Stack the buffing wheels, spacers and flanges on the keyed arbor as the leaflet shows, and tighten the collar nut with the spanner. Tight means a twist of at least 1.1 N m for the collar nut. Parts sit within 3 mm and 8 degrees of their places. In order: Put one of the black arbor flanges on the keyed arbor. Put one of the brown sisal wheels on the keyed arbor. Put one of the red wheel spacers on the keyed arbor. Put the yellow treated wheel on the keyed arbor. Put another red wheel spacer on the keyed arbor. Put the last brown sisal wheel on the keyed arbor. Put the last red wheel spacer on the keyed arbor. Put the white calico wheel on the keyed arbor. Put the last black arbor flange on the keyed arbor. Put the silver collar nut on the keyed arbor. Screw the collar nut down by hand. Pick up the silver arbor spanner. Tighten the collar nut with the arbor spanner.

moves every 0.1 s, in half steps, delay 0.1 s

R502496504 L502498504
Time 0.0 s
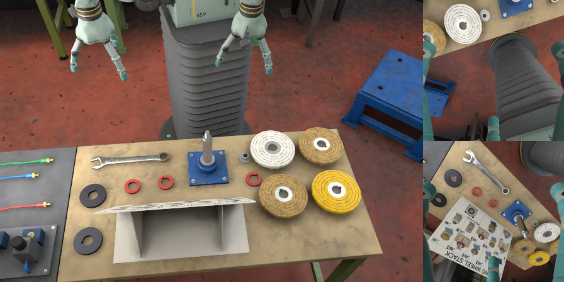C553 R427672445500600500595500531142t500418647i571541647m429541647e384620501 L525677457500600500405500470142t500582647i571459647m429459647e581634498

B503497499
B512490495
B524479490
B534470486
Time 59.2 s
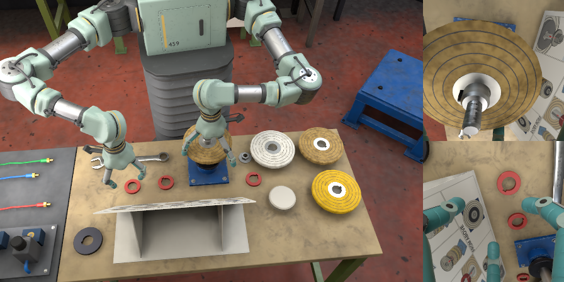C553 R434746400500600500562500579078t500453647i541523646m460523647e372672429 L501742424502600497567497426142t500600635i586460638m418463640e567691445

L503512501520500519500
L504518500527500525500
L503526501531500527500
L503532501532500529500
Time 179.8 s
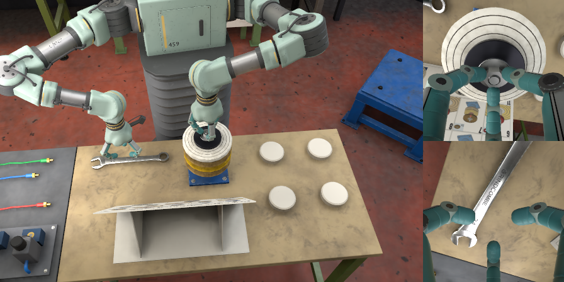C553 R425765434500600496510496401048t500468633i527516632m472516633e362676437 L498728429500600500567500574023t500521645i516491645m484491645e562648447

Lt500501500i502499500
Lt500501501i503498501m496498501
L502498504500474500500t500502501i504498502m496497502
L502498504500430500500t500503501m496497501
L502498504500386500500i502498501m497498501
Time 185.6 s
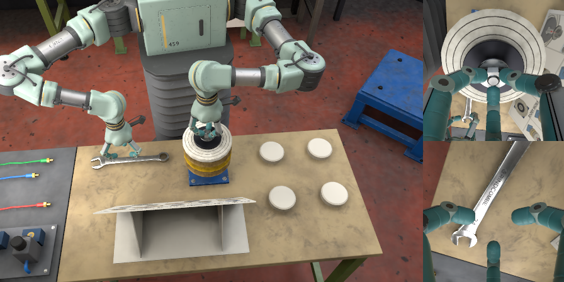C553 R425765434500600496510496401048t500468633i527516632m472516633e362676437 L498728429500600500564500423017t500517645i514491645m486492645e566676443

L503498501500656500500
L503498501500656500500
L501498502498656501500
L501498502498656501500
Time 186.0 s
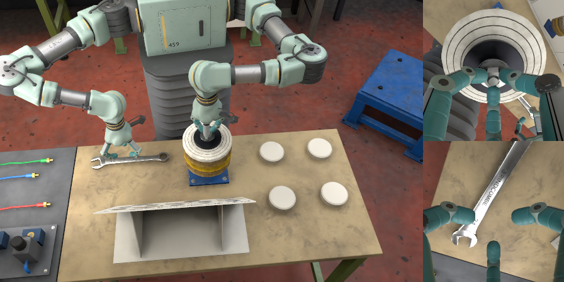C553 R425765434500600496510496401048t500468633i527516632m472516633e362676437 L498728429500600500486500401017t500517645i514491645m486492645e566670444

L501498502498656501500
L502498499500656500500
L500498500500656500500
L500498500500656500500
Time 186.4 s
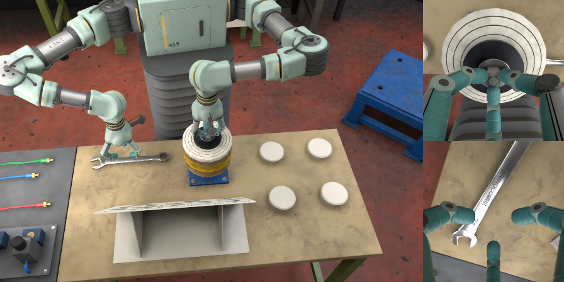C553 R425765434500600496511496401048t500468633i527516632m472516633e362676437 L498728429500600500412500453010t500511642i511492644m488493644e566661445

L500502500500656500500t500486492i477514483m524513483
L500504500500656500500t500485491i476514482m524514482
L500504500500656500500t500484491i475515481m525515481
L500504500498656501500t500483490i474515480m526515480
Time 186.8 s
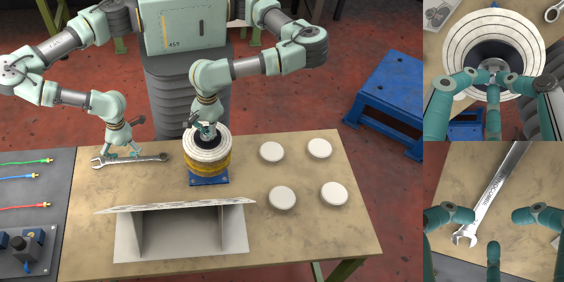C553 R425765434500600496510496401048t500468633i527516632m472516633e362676437 L498728429500600500403500525010t500511643i512493644m488493645e565657445

L501504502500656500500
L501504502500656500500
L501504502500656500500
L501504502500656500500
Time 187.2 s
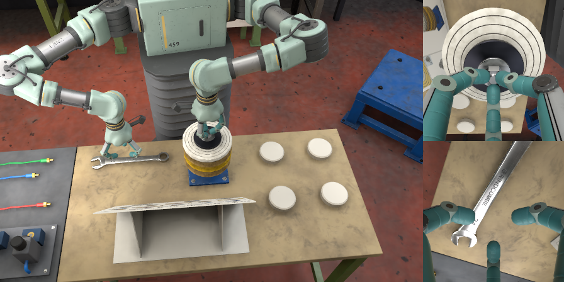C553 R425765434500600496510496401048t500468633i527516632m472516633e362676437 L498728429500600500453500588010t500512643i512493644m488493645e564653446

L501504502500656500500
L501504502500656500500
L501504502500648500500
L501504502500610500500
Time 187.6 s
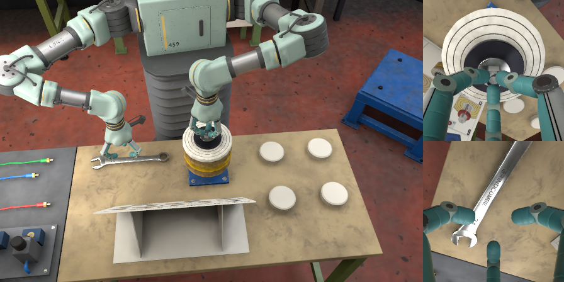C553 R425765434500600496510496401048t500468633i527516632m472516633e362676437 L498728429500600500544500590010t500512643i512493645m488493645e563649447

hold
hold
hold
L503504501498502501500
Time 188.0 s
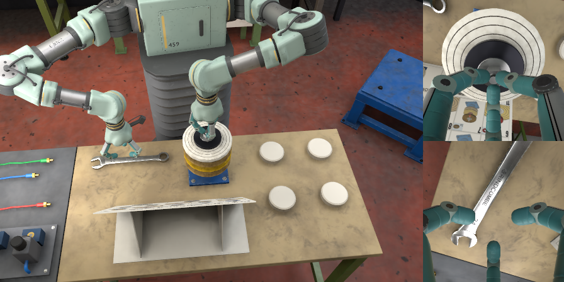C553 R425765434500600496510496401048t500468633i527516632m472516633e362676437 L498728429500600500566500575010t500512643i512493645m488493645e562648447

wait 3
Lt500485491i476514482m524514482
Lt500496497i489507492m511507492
Lt500509502i504498500m496498500
Lt500514504i510494502m490494502
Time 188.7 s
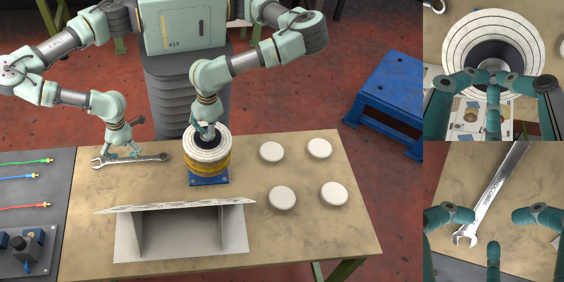C553 R425765434500600496510496401048t500468633i527516632m472516633e362676437 L498728429500600500567500574011t500512643i512493644m488493644e562648447

Lt500515505i512492503m488492503
Lt500516505i509494502m491495502
Li504498501m496498501
Lt500501500
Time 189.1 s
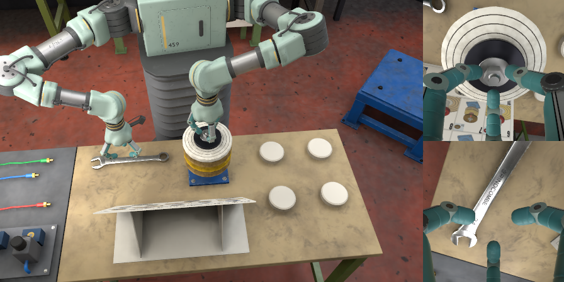C553 R425765434500600496510496401048t500468633i527516632m472516633e362676437 L498729428500600500567500574036t500527647i522487646m478487647e562648447

L500498504500474500500t500497499
L500498504500430500500i499500500m501500500
L499498503500388500500
L501498502500360500500t500499500e507526492
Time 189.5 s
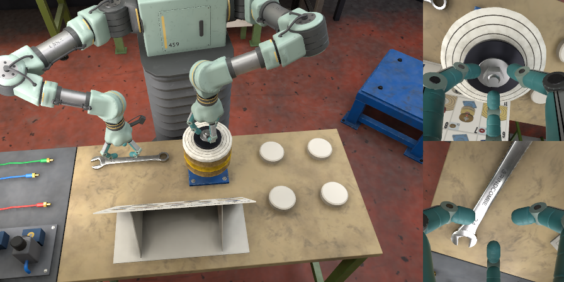C553 R425765434500600496511496401048t500468633i527516632m472516633e362676437 L498729429500600500552500585037t500527647i523487647m477487647e563649447

L501498502500350500500
L504498503500346500500
L502498504500344500500
L502498504500344500500
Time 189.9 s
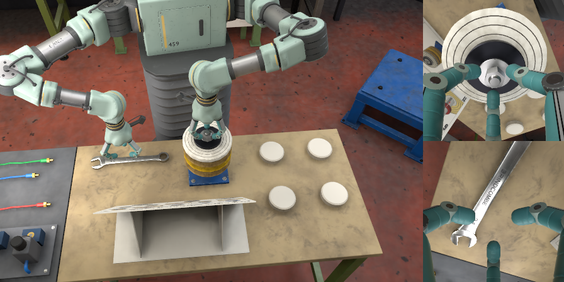C553 R425765434500600496511496401048t500468633i527516632m472516633e362676437 L498729429500600500486500599036t500526647i522487647m478487647e563652446

L502498504498344501500
L501498502498344501500
L502498504498344501500
L502498504500344500500
